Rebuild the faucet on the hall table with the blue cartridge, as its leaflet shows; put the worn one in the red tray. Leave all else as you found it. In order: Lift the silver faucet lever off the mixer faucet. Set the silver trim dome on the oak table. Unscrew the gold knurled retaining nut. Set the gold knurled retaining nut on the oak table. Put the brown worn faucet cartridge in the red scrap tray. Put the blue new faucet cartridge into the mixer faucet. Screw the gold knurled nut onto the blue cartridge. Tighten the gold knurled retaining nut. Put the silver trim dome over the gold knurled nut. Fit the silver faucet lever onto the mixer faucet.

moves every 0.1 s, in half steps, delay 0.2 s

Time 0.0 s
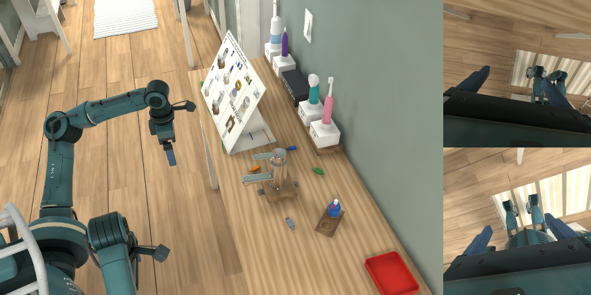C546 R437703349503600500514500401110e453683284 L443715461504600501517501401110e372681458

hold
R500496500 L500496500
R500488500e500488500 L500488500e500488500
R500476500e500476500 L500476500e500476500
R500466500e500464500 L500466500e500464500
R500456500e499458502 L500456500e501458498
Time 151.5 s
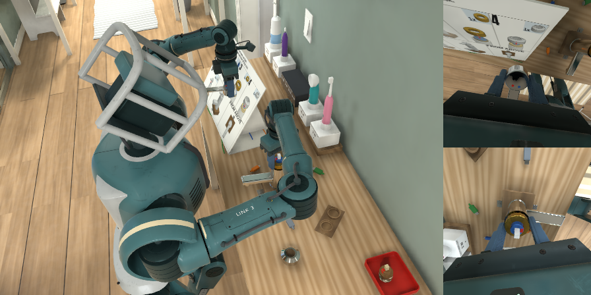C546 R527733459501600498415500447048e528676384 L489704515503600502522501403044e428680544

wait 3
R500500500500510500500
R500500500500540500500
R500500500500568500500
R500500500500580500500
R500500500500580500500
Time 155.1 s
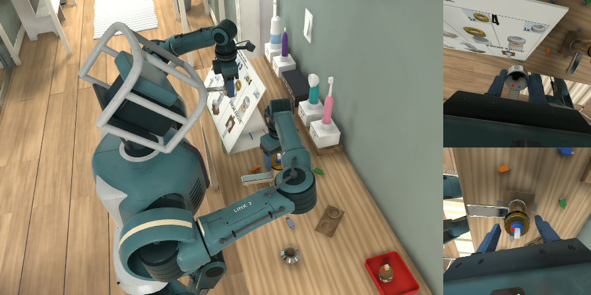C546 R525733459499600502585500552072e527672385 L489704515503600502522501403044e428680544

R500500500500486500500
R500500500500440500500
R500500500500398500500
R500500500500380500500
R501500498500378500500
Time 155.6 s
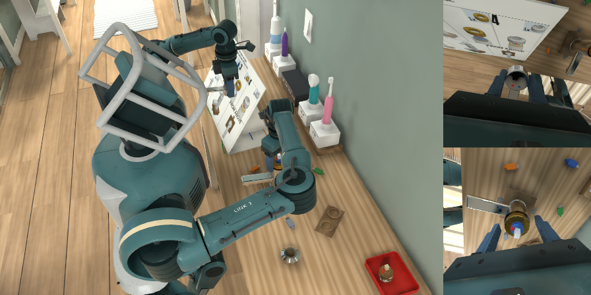C546 R525733459498600502567500574072e527673385 L489704515503600502522501403044e428680544

R501500498501378498500
R500500500501378498500
R501500503500378500500
R502500501500378500500
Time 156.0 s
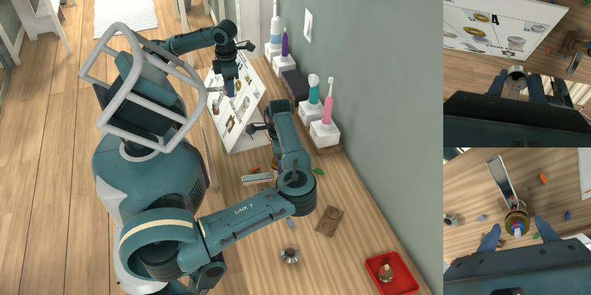C546 R526733458498600500484500599072e527674384 L489704515503600502522501403044e428680544

R500500500500378500500
R498500499500378500500
R498500499500378500500
R500500500501378498500
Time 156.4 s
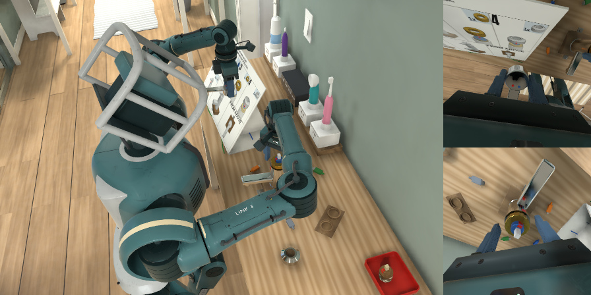C546 R527733459499600498413500549072e527675384 L489704515503600502522501403044e428680544

R500500500501378498500
R500500500500394500500
R500500500500438500500
hold
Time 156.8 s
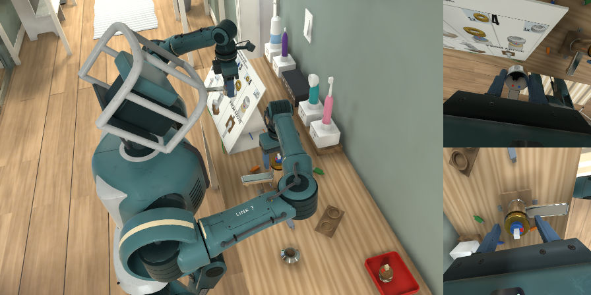C546 R527733459501600498407501463072e528676384 L489704515503600502522501403044e428680544

hold
R502500501
hold
hold
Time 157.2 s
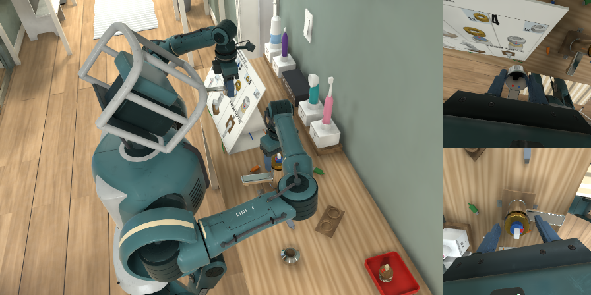C546 R527733459502600499415501447072e528676383 L489704515503600502522501403044e428680544

R498500499500500500460
R498500499500500500460
R500500500500500500460
R502500501500500500460
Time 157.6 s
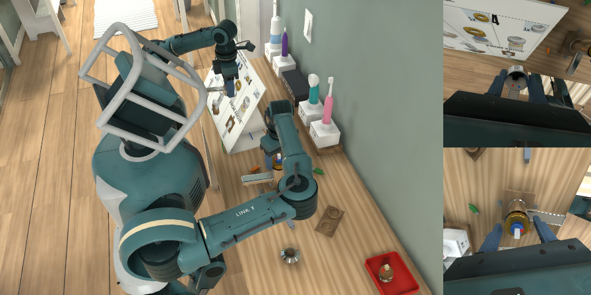C546 R527733459502600499415501448061e528676384 L489704515503600502522501403044e428680544

R500500500500500500490
R500500500500500500490
R500500500500500500490
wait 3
R500500500500510500500
R502500501500540500500
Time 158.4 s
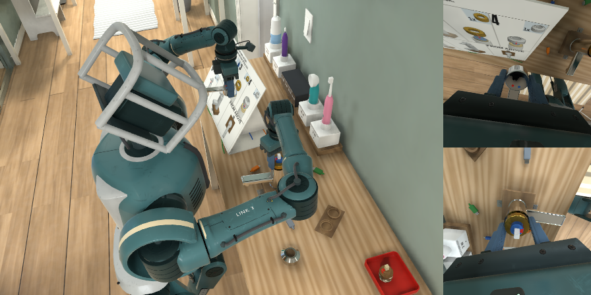C546 R527733459501600499415501448048e528676383 L489704515503600502522501403044e428680544

R502500501500568500500
R502500501500580500500
R500500500500580500500
R500500500500580500500
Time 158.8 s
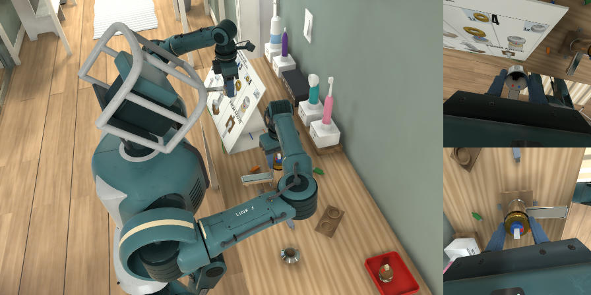C546 R527733459501600498404501472048e528676384 L489704515503600502522501403044e428680544

R500500500500580500500
R500500500500582500500
R500500500500582500500
R500500500502580501500
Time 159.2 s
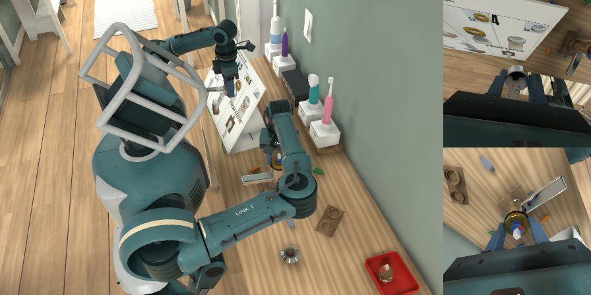C546 R527733459500600498403501524048e527675384 L489704515503600502522501403044e428680544

R500500500502580501500
R500500500501582503500
R500500500501580503500
R500500500500580500500
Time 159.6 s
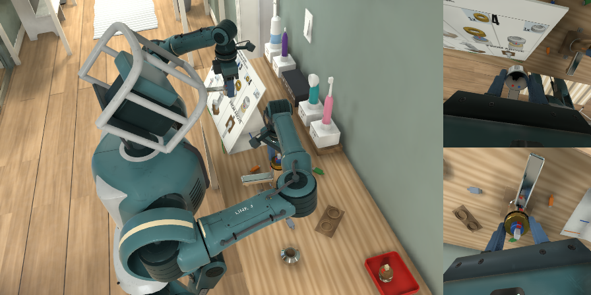C546 R526733459499600499439500579048e527674384 L489704515503600502522501403044e428680544

R500500500500582500500
R500500500500582500500
R500500500500580500500
R500500500500582500500
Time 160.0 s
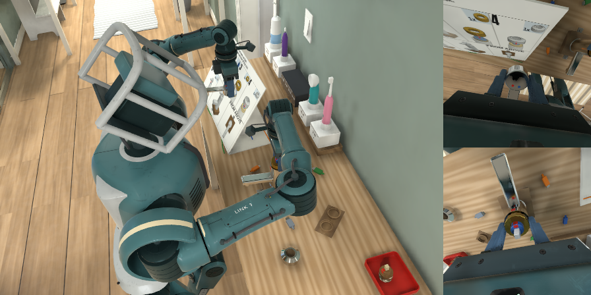C546 R526733459498600500494500600048e527674385 L489704515503600502522501403044e428680544

R500500500500582500500
R500500500500582500500
R500500500500580500500
R500500500500572500500
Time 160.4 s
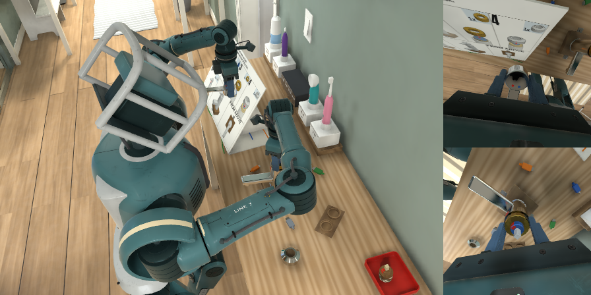C546 R525733459498600501551500586048e527673385 L489704515503600502522501403044e428680544

R500500500500540500500
hold
R500500500500502500500
hold
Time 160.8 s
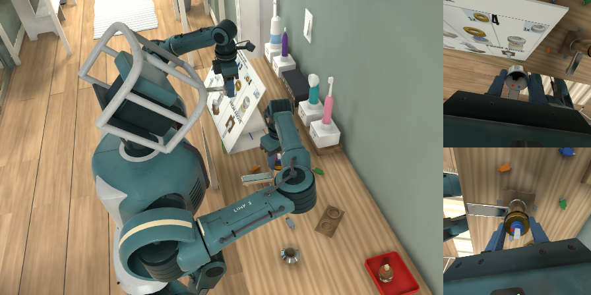C546 R525733459499600502585500553048e527672385 L489704515503600502522501403044e428680544

hold
R500500500500500500524
hold
hold
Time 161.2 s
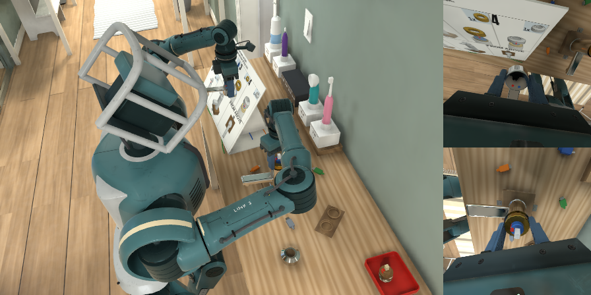C546 R525733459499600502585500552048e527672385 L489704515503600502522501403044e428680544

hold
hold
hold
hold
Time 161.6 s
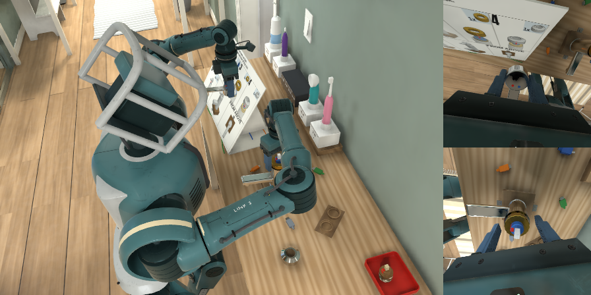C546 R525733459499600502585500552072e527672385 L489704515503600502522501403044e428680544

R500500500500486500500
R500500500500440500500
R500500500500398500500
R500500500500382500500
R500500500500378500500
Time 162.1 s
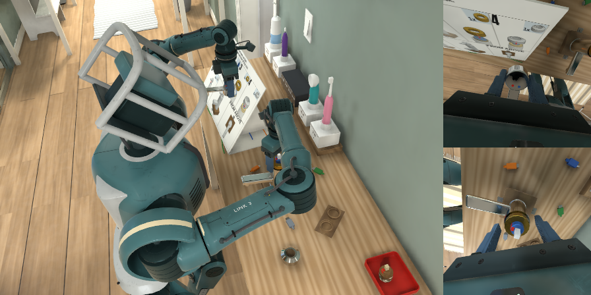C546 R525733459498600501567500574072e527673385 L489704515503600502522501403044e428680544

R500500500501378498500
R500500500501378498500
R500500500500378500500
R502500501500376500500
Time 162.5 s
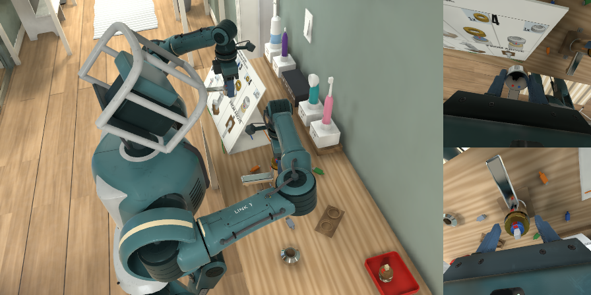C546 R526733459498600500484500599072e527674385 L489704515503600502522501403044e428680544

R502500501500378500500
R500500500500380500500
R498500499500380500500
R498500499500378500500
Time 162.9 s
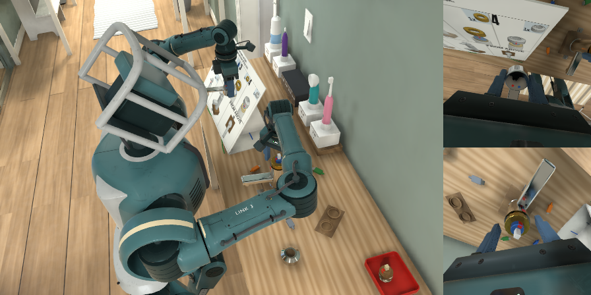C546 R527733459499600498413500549072e527675384 L489704515503600502522501403044e428680544

R500500500501378498500
R503500499501394498500
R500500500500436500500
hold
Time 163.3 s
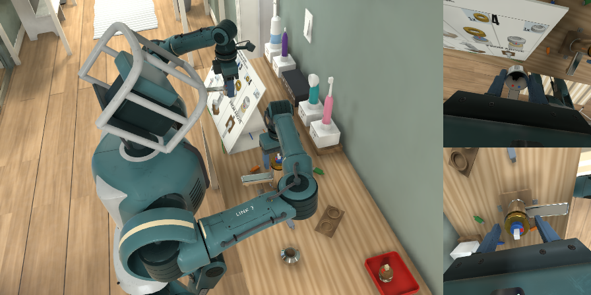C546 R527733459501600499407501464072e528676383 L489704515503600502522501403044e428680544

hold
hold
hold
R500500500500500500460
R500500500500500500460
